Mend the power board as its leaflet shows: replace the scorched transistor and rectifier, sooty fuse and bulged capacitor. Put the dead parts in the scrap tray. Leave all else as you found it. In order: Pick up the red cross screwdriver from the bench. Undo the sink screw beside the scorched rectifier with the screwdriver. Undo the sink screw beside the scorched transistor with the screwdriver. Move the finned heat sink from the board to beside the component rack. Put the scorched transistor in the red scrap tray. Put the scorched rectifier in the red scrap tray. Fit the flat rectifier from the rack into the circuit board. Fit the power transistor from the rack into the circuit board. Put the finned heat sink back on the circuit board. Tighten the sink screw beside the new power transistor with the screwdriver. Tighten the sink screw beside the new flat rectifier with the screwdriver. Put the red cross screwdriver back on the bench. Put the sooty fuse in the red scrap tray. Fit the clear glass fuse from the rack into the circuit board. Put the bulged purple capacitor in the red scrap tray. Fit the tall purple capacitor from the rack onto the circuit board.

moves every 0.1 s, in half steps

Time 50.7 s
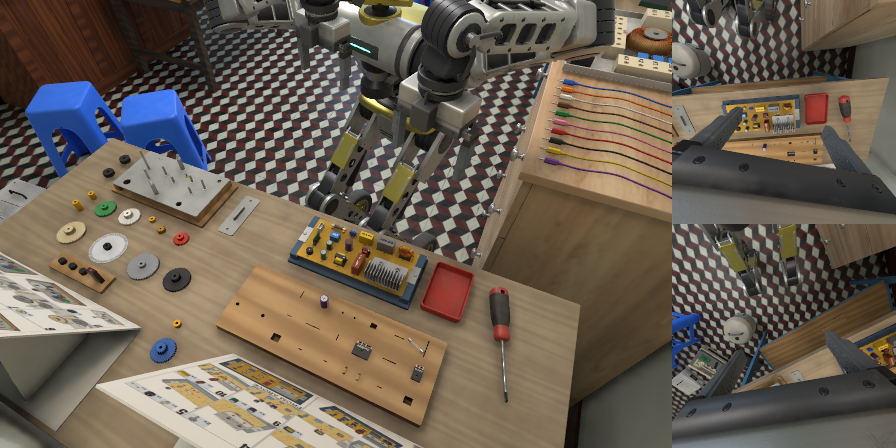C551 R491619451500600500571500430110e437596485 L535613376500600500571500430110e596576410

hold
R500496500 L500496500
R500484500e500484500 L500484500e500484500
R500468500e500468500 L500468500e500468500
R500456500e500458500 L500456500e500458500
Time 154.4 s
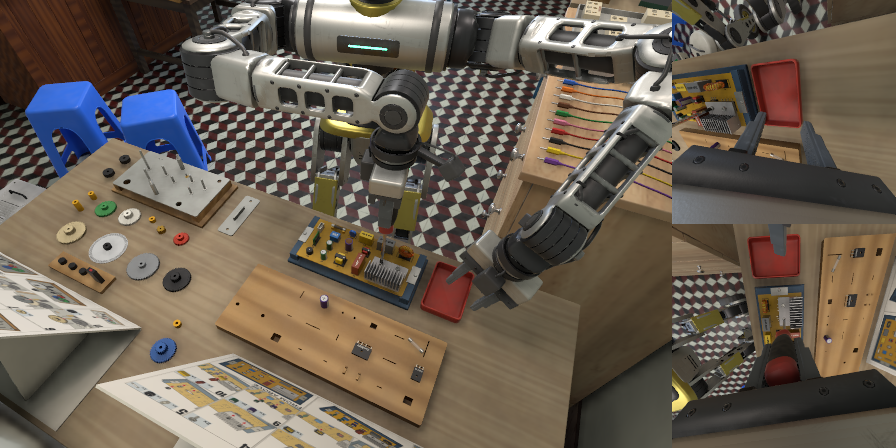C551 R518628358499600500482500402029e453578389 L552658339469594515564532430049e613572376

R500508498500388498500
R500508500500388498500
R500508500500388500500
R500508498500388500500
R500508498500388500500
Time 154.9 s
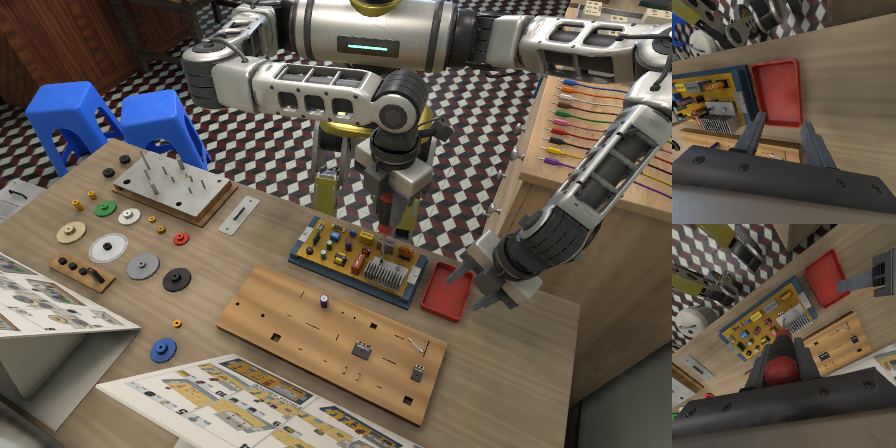C551 R518628358500600500575500434029e453580388 L552658339469594515564532430049e613572376

R500508498500388500500
R500508498500388500500
R500508498500390500500
R502508498500390500500
R502508500500390500500
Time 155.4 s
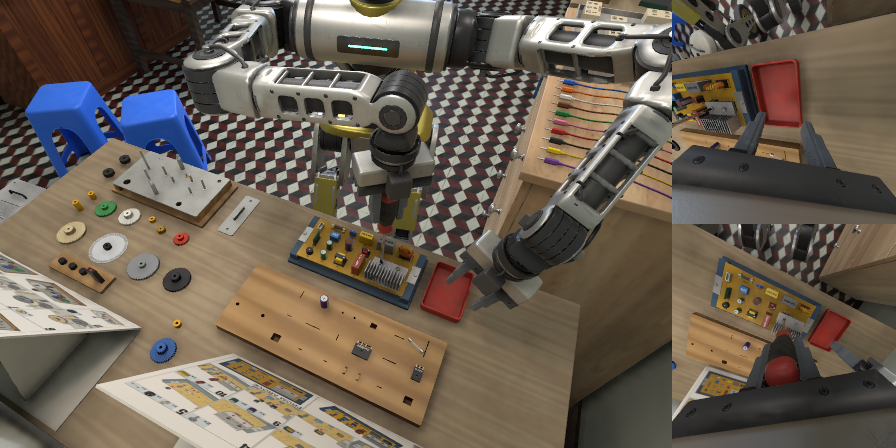C551 R518628358500600500596500529029e453582388 L552658339469594515564532430049e613572376

R502508500500398500500
R500508500500416498500
R500508498500450498500
R500508498500480500500
hold
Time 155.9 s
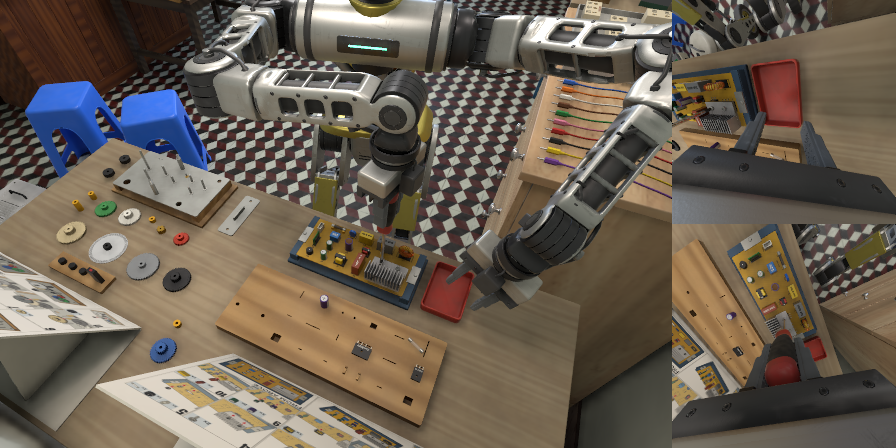C551 R518628358500600500563500578029e453583388 L552658339469594515564532430049e613572376

hold
R500504500
R500500500
R500498500
R500496500500506498500
R500494500500534500500
R500496498500566500500
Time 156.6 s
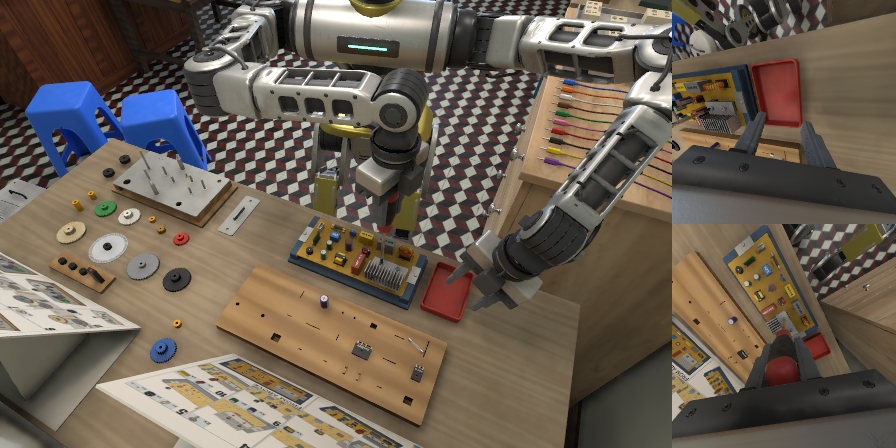C551 R518627358500600500570500571029e453583388 L552658338469594515564532430049e613572377

R500500500500590500500
R500500500500602500500
R500500500500608500500
R500500502500610500500
R500498502500610500500
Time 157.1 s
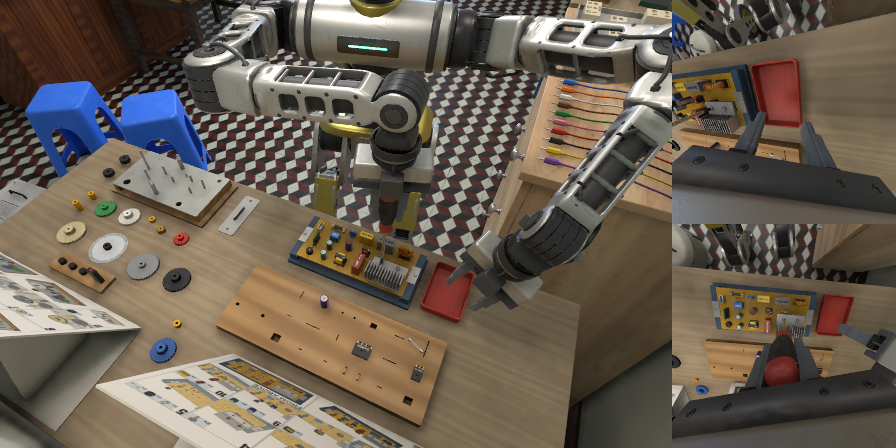C551 R518627358500600500597500476029e453581388 L552658338469594515564532430049e613572377

R500498502500608500500
R500498500500608500500
R500500500500610500500
R500500500500610500500
R500500500498610500500e498484504
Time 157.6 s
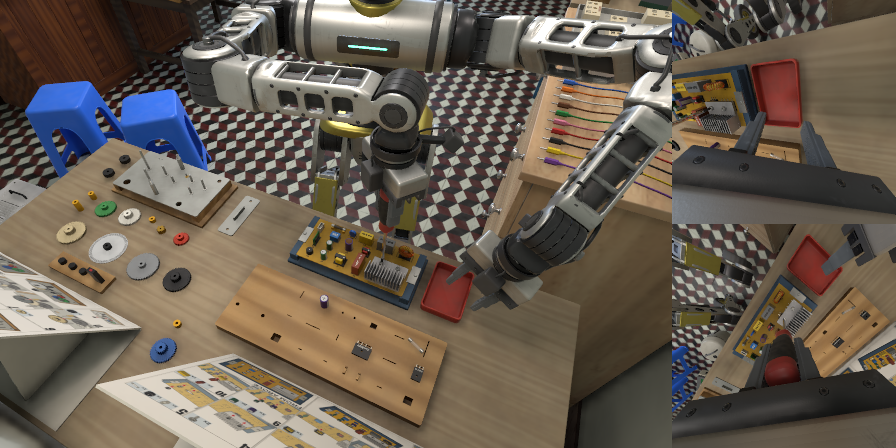C551 R518627358500600501530501405029e453579389 L552658338469594515564532430049e613572377

R500498500498610500500
R500498500500608500500
R500500500500608500500
R502500500500610500500
R502500500500610500500
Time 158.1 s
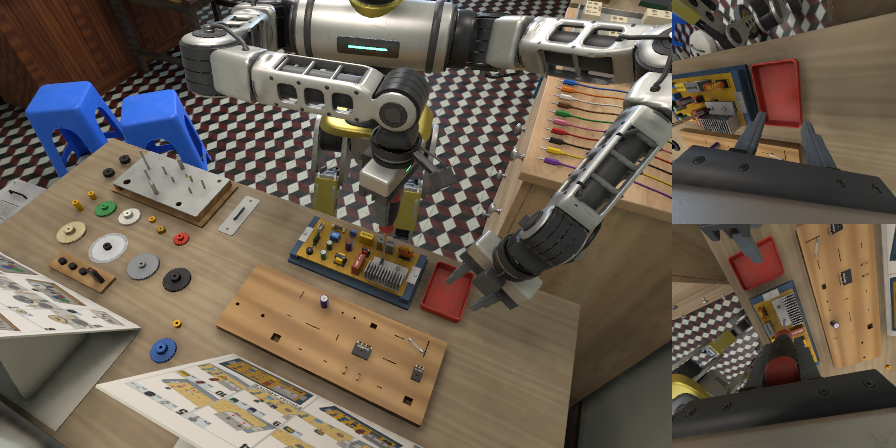C551 R518627358500600500442500418029e453575389 L552658338469594515564532430049e613573377

R500500498500610500500
R500500498500610500500
R500498500500610500500
R500498500500608500500
R500500500500606500500
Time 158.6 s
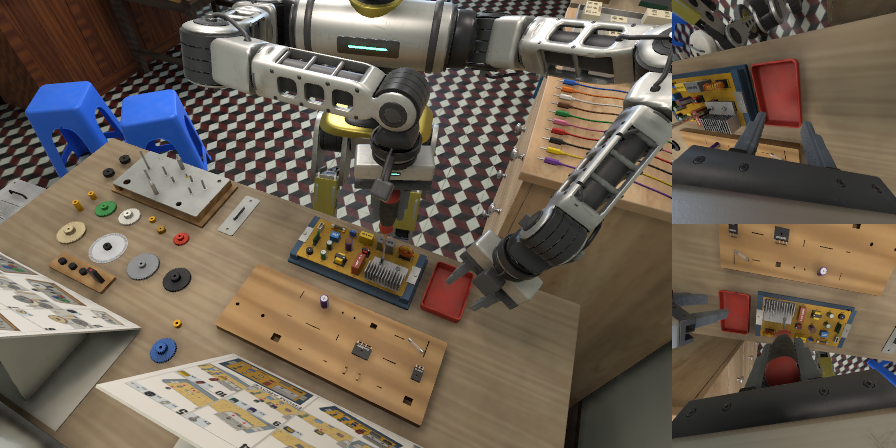C551 R518627358500600500401500517029e454572390 L552658338469594515564532430049e613573377

R500500500500598500500
R502500500500582500500
R502502500500550500500
R500508500
R500510500
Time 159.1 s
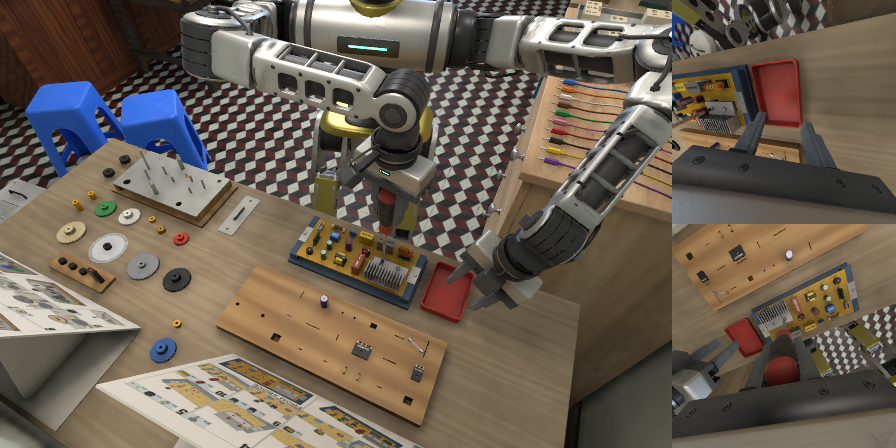C551 R518627358500600500422500562029e454570391 L552658339469594515564532430049e613573377

R500512500
R500514500
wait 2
R500512500500464500500
R500508500500428498500
R500508500500406498500
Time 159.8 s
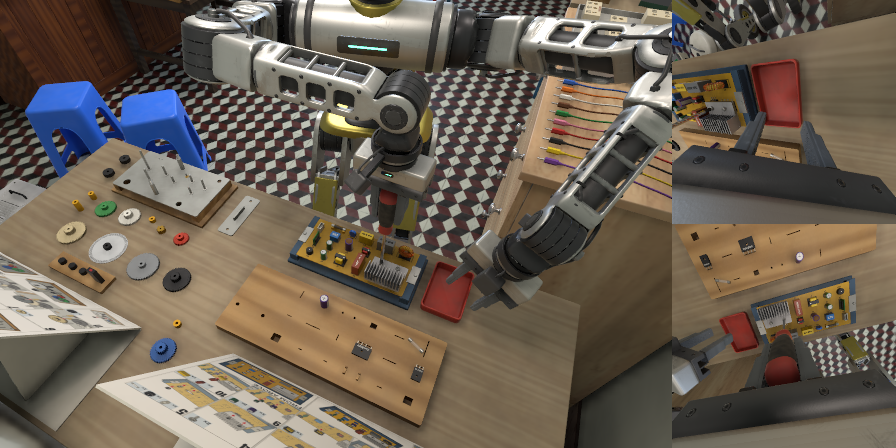C551 R518628358499600500409499541029e454571390 L552658339469594515564532430049e613573377

R500508500500396498500
R500508500500390498500
R500508500500388498500
R502508500500388498500
R502508500500388498500
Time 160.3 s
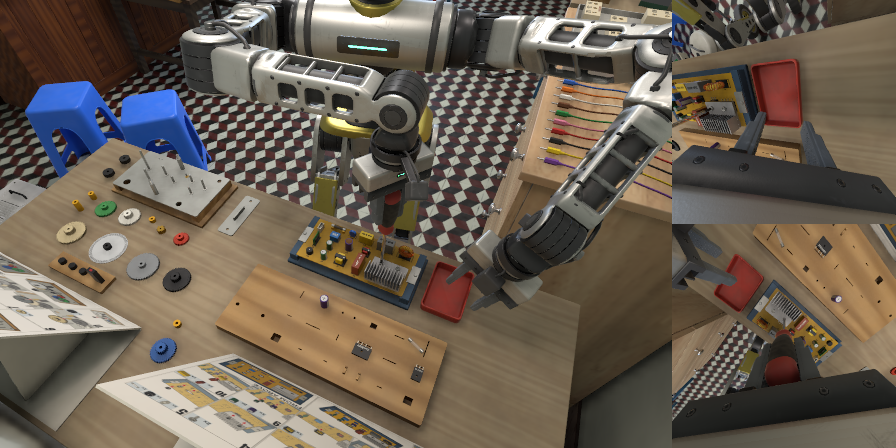C551 R518628358500600500416500446029e453575389 L552658339469594515564532430049e613573377

R502508500500388498500
R500508500500388498500
R500508500500388498500
R500508500500388498500e496510498
R500508498500388498500
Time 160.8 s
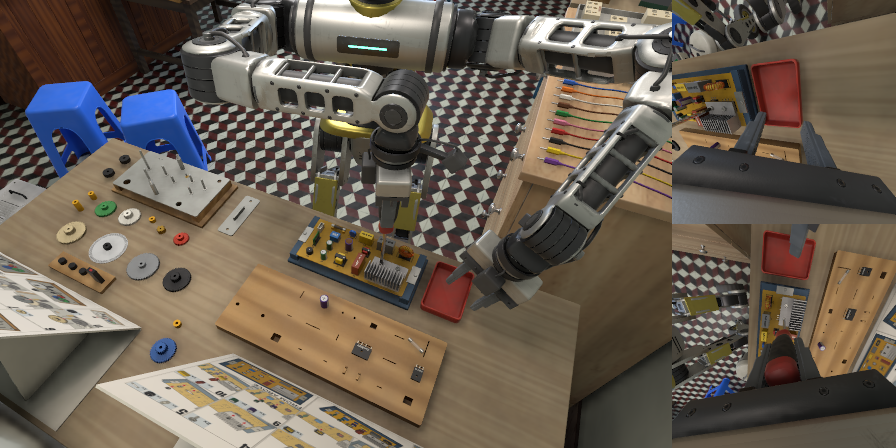C551 R518628358499600500502500400029e453578389 L552658339469594515564532430049e613572377

R500508498500388498500
R500508498500388498500
R500508498500388500500
R500508498500388500500
R500508498500388500500
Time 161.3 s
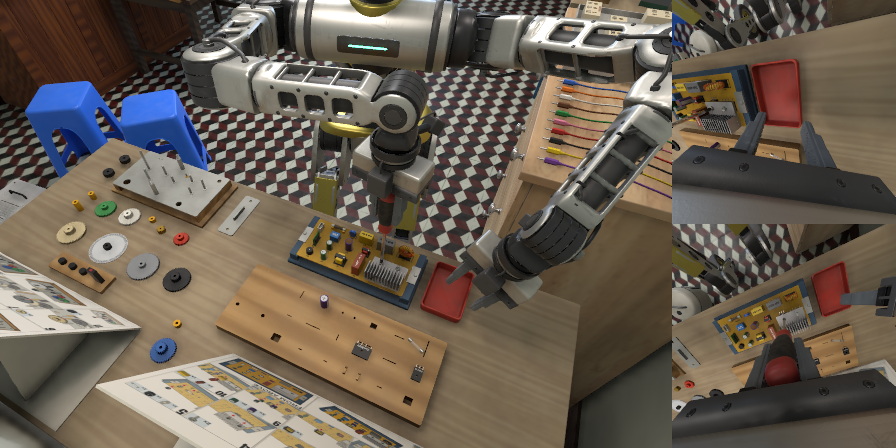C551 R518628358500600500587500450029e453580388 L552658339469594515564532430049e613572376

R500508498500388498500
R500508498500388500500
R502508498500388500500
R500508498500390500500
R500508500500398500500
